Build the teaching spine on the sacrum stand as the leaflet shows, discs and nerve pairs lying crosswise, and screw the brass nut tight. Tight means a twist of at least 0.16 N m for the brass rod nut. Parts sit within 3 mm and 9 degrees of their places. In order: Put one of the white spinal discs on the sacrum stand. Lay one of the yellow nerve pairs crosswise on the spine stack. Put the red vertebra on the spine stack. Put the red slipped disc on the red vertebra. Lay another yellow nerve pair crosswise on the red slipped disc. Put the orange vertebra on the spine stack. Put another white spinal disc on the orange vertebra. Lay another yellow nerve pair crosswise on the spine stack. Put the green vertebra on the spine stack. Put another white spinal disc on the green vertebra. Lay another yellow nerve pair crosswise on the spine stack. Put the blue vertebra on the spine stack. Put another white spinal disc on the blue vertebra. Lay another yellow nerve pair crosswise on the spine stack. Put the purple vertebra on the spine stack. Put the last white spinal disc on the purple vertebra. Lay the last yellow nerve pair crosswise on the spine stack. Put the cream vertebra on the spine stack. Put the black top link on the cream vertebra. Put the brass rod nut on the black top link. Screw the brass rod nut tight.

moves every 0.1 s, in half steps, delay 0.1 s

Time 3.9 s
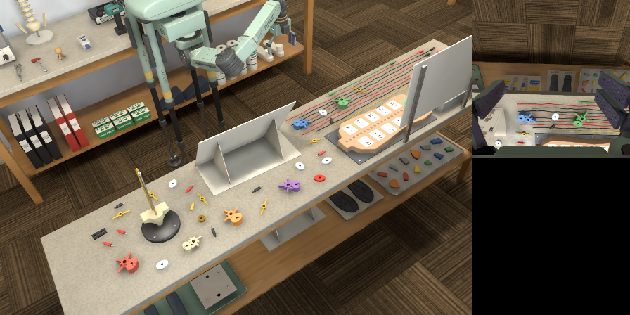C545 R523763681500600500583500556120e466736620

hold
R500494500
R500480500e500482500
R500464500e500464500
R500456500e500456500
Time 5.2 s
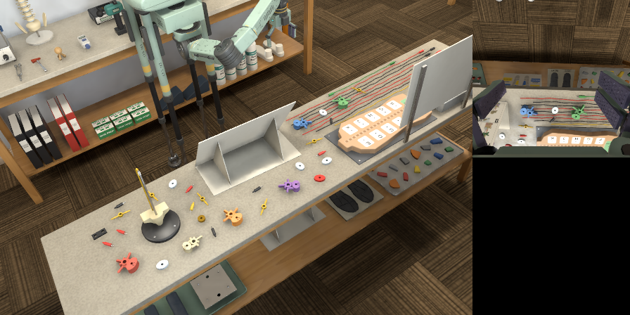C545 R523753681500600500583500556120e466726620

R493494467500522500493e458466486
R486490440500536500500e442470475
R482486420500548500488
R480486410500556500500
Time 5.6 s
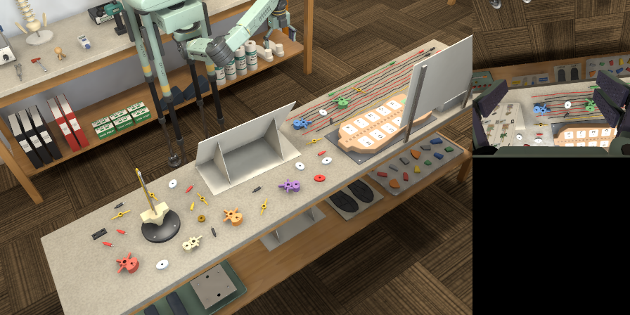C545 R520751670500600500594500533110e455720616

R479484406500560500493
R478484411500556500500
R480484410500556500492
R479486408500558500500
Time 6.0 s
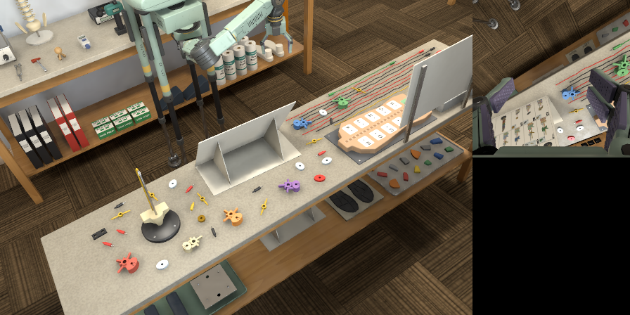C545 R515747650500600500599500490100e440718610

R479486406498558500493
R479484406498558500500
R479484408500558500493
R479486408500558500500
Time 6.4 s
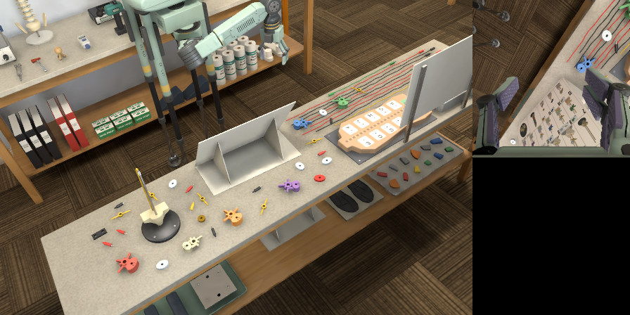C545 R511744630500600500586500448090e429716609

R479486406498558500492
R479484408498558500500
R480484410500558500493
R479486408500558500500
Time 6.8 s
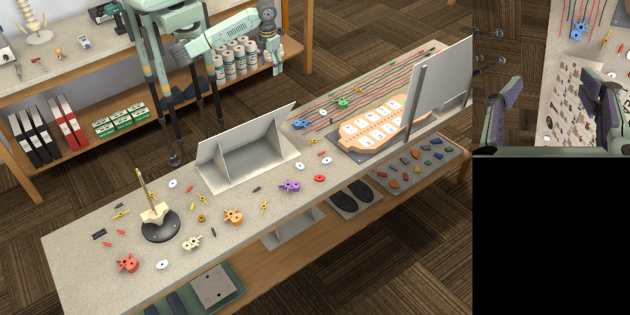C545 R506741610500600500555500416078e422713609

R479486406498558500493
R479484408498558500500
R480484410498558500492
R479486406500558500500
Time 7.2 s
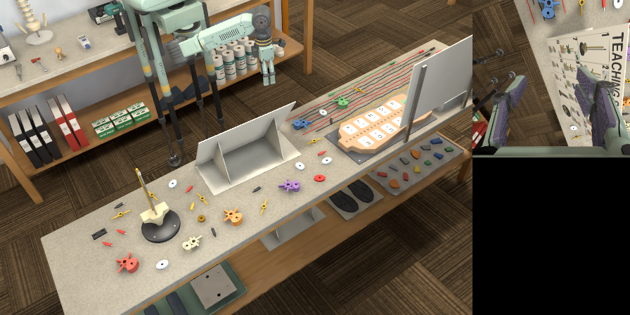C545 R501737590500600500514500401068e420710610

R479486406500558500493
R479486408498558500500
R483486414498554500495
R485488424498548500500
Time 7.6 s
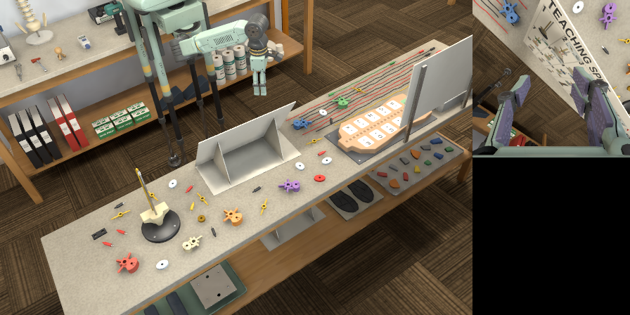C545 R496734570500600501471501404058e425709611

R487490435498540500500
R492494461498526500500
R496496480496512501500
R500498492496504501500
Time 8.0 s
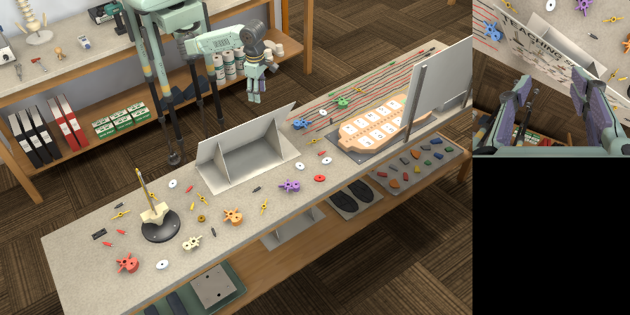C545 R494733560500600500451500413058e430709612

R502500500498500500503
R502500502500500500503
R500500500500500500503
R500500500500500500496
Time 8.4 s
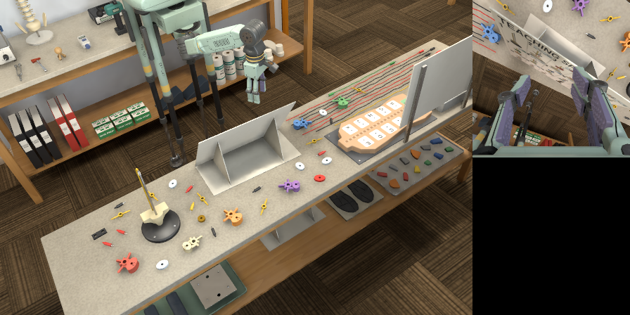C545 R494733560500600500450500413061e431709612

hold
hold
hold
hold
B506498494
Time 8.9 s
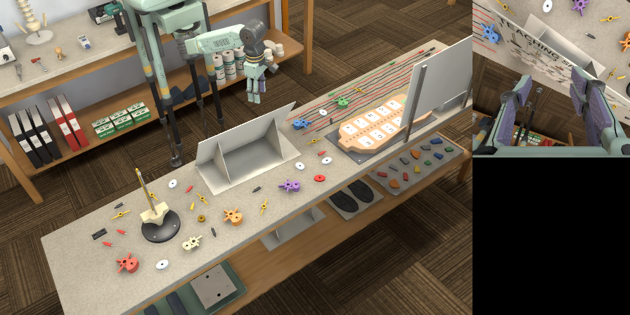C545 R494733560500600500450500413057e430709612

B515496485
B527493473
B537489464
B545486455
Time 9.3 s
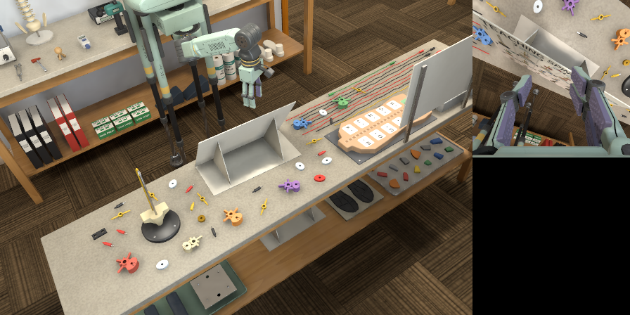C545 R486732546500600500446500416057e424709599

R500502498 B552483448
B557482442
B560481439
B561480437
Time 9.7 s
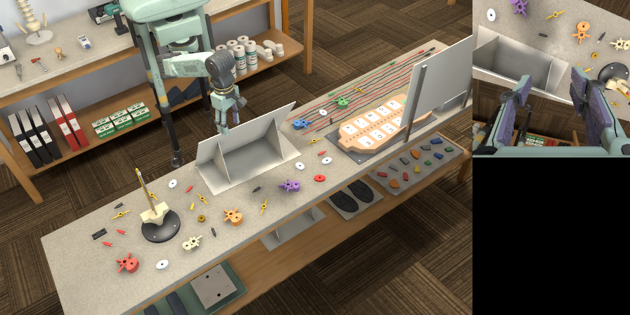C545 R460733508500600500433500426057e406709569

B562479437
B560480439
B555482444
B550484449
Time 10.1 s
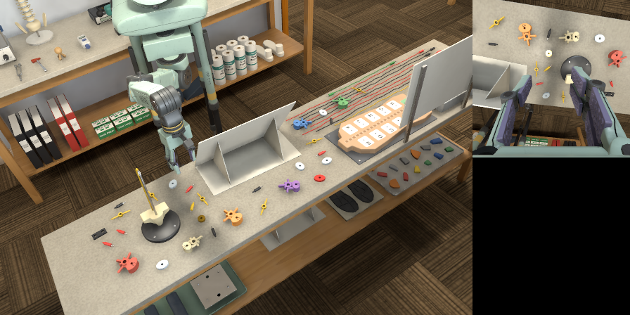C545 R422733471500600500420500440057e382709541

B543487456
R500500500 B534490466
B524493475
B513496486
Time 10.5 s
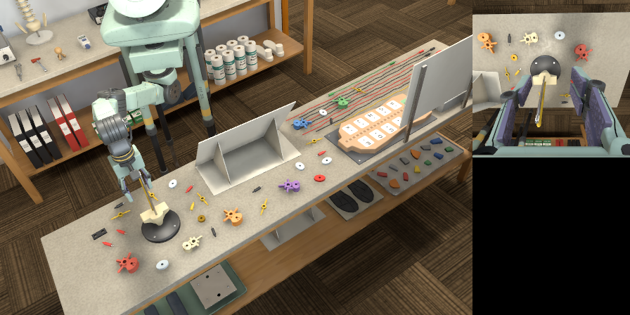C545 R394733450500600500413500450057e365709527

hold
hold
hold
hold
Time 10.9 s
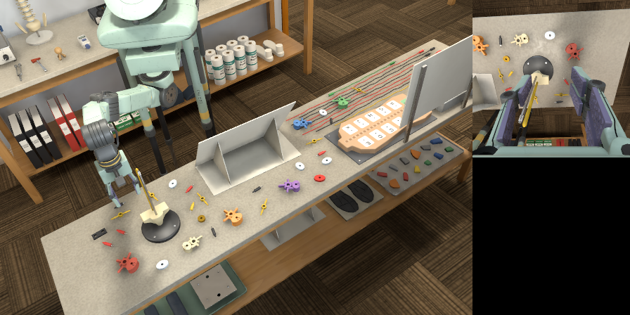C545 R390732449500600500413500452057e363709527

hold
hold
hold
R502518498
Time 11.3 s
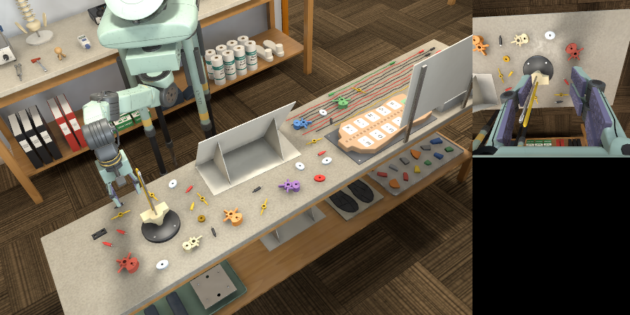C545 R390733449500600500412500452057e363709527

R505538493
R508568488
R511592484
R511604482
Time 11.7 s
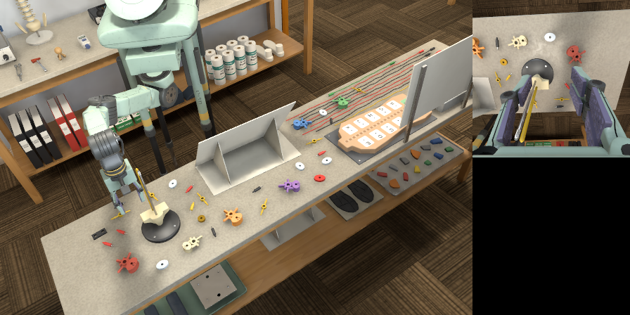C545 R392746446500600500413500452057e359715525

R511604484
R513606483
R513606483
R513604481
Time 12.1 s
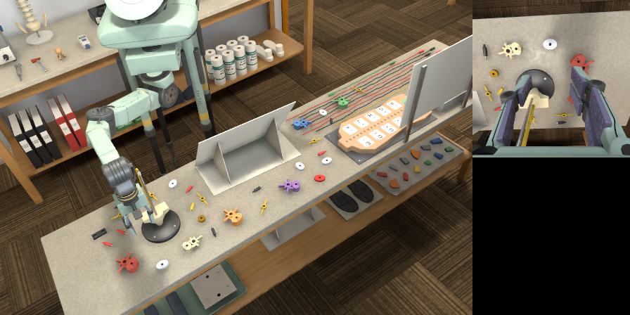C545 R394770443500600500412500452057e356726522

R513604483
R513604483
R513606483
R511592484
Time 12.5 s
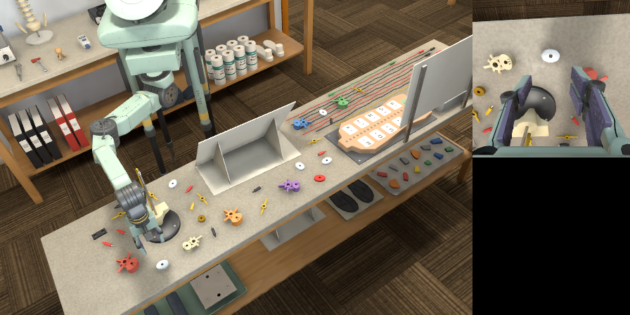C545 R397792439500600500413500452057e356737519

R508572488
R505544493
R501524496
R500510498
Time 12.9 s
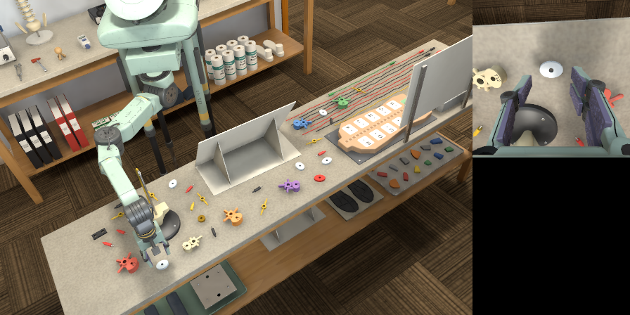C545 R398804437500600500413500452057e358743517

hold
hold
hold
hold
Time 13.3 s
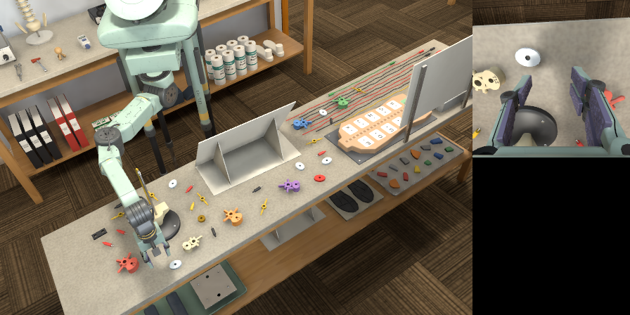C545 R398804437500600500413500452057e358743517

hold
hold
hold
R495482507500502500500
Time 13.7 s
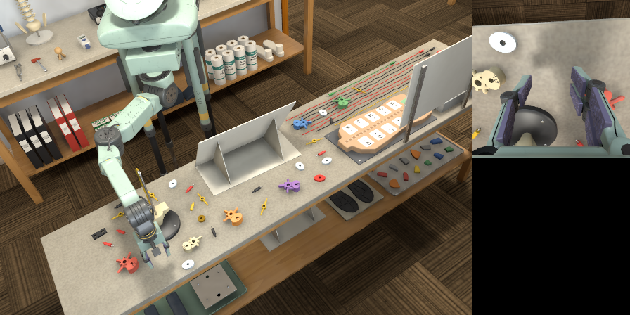C545 R398804437500600500413500452057e358743517

R489464516500504500500
R483446526500506500500
R481442528500508500500
R488454521500506500500
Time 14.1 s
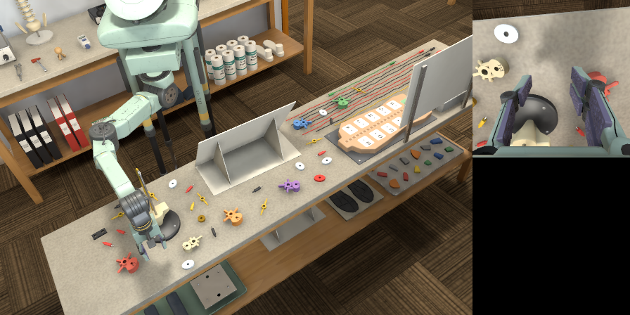C545 R395794441500600499410500456057e352737521

R492476512
R497492505
hold
hold
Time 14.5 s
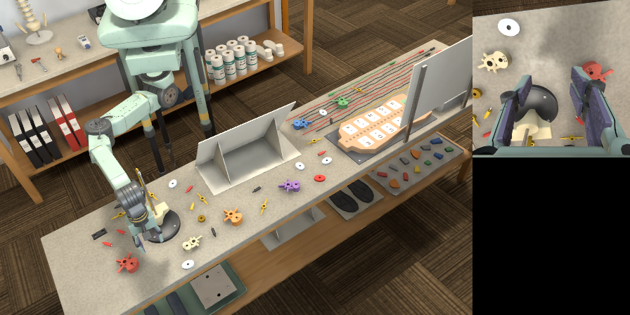C545 R394790443500600499410500456057e350735522

hold
hold
B504495500
B513486500
B522477500
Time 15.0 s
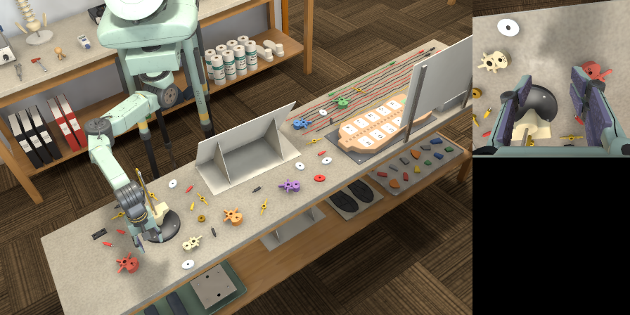C545 R392790441499600499410499456057e348735520

B529470500
B533466500
B533466500
B531468500
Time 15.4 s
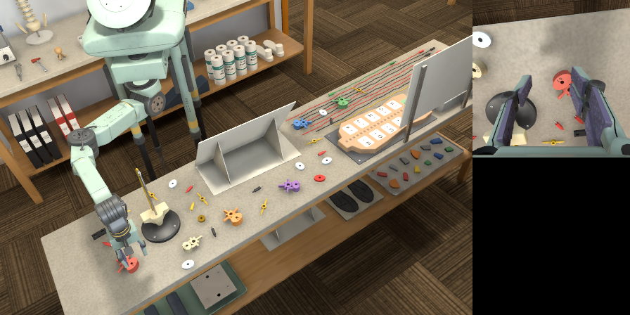C545 R379790427500600500410500456057e335735506

B526473500
R502498502 B519480500
B509490500
hold
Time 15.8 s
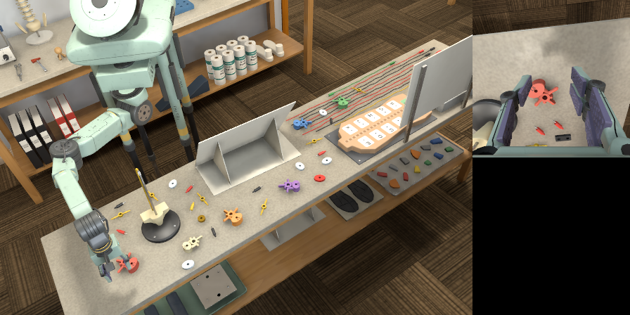C545 R370791417500600500410500456057e326735497

hold
hold
hold
hold
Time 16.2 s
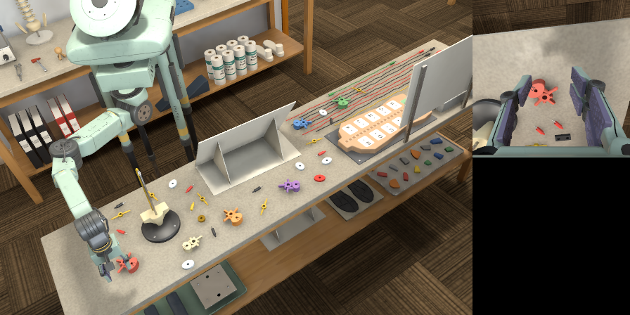C545 R370791418500600500410500456057e327735497

hold
R515504505
R533510512
R557516521500502500500
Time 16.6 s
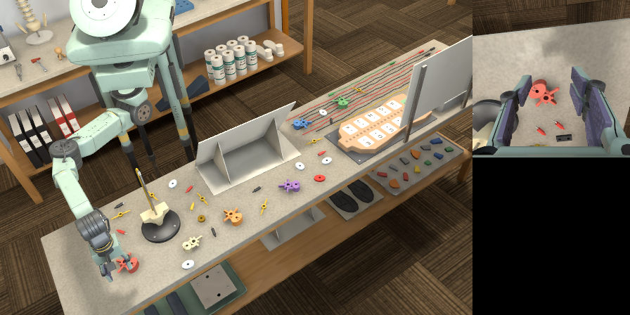C545 R374791419500600500410500456057e327735497

R575520528500504500500
R586522532
R588524531500502500500
R588524531500504500500
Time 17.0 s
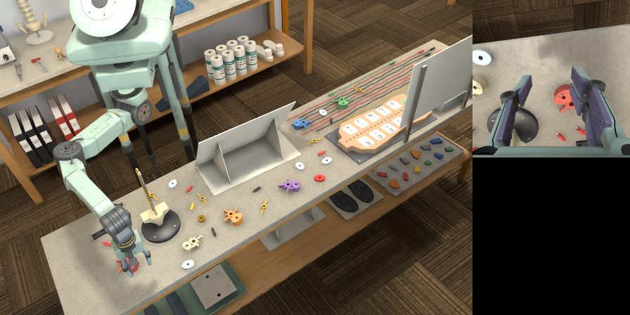C545 R391796425500600499409499458057e332736494

R588524533
R588522531500504500500
R588522529
R575520528500502498500
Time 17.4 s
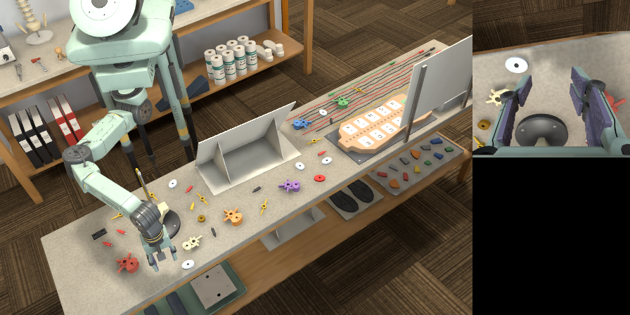C545 R411801432499600499408499461057e342738490

R558516523500502498500
R540510514
R522506508
R509502502
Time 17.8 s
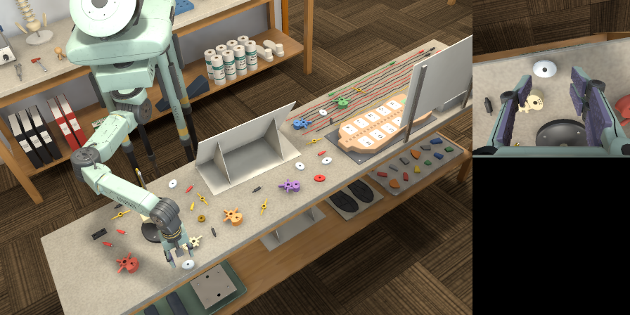C545 R420804435500600499408499462057e347739489

hold
hold
R505516497
R511532494
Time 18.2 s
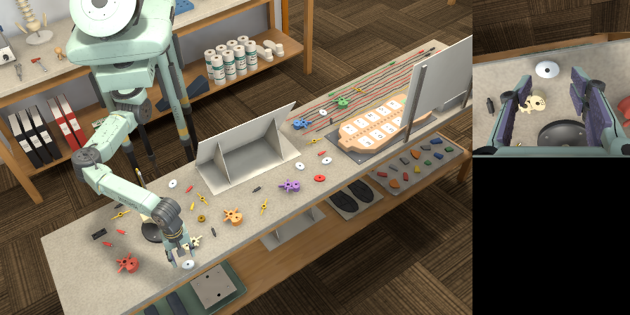C545 R420805435500600499408500462057e347740489

R511544494
R505548495
R504538499500500500500
R500522500
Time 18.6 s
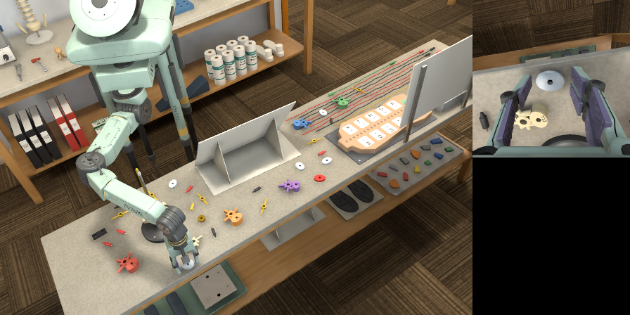C545 R422814434500600500408500462057e349745488

R500510500
hold
hold
R500500500500500500485
hold
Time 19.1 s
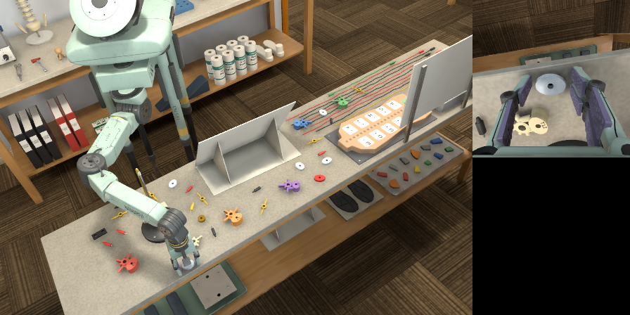C545 R422815434500600500408500462057e350745488

hold
hold
hold
hold
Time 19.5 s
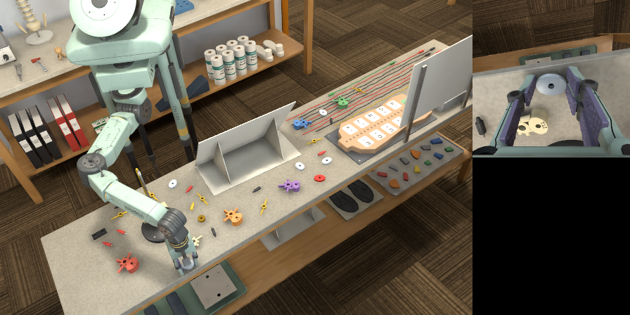C545 R422816434500600500408500462044e350745488

R500500500500500500497
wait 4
R498482500
R496458501
R485428505
R469408510500498500500
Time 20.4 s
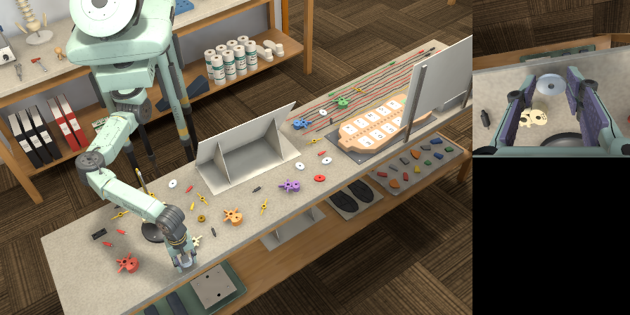C545 R421807435500600499408500462044e348741488

R452400514500494500500
R440402516502492500500
R436408519502494500500
R435408519502494502500
